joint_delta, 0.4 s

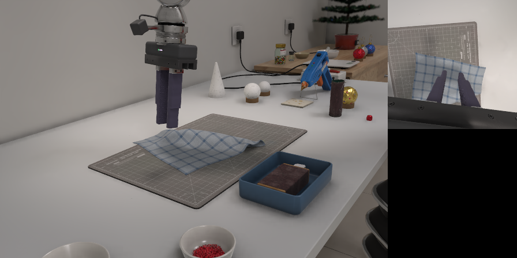R joints 9 51 64 5 58 -43, 759 -97 77, 12 6 -99, 53 -85 1, 30. Camera 770 669 314, -9 -94 -32, -99 11 -5

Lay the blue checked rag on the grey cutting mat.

R490515503503472557500
